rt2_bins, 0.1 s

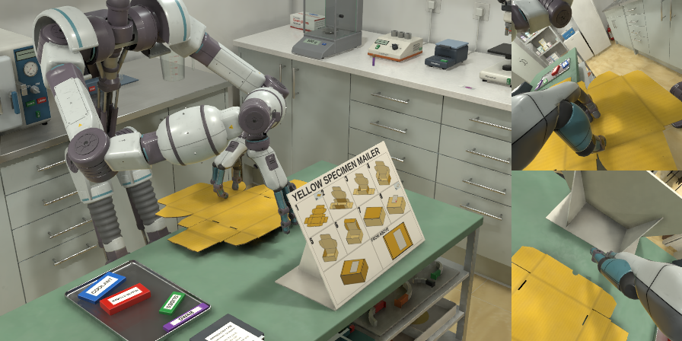R 757 -80 1010, -50 2 -87, 87 -3 -50, 36, tips 82 122 93, 37 176 121, 6 181 134. L 482 60 897, 0 0 -100, -5 100 0, 40, tips 21 -28 153, 29 -89 155, 6 -88 154. Base. Camera 1962 -1328 1905, -63 65 -42, 72 69 -2

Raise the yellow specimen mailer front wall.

0 128 128 128 128 128 128 199 126 123 136 129 121 135 127 109 139 128 128 128 128 128 128 168 128 128 128 128 128 128 128 128 128 128 128 128
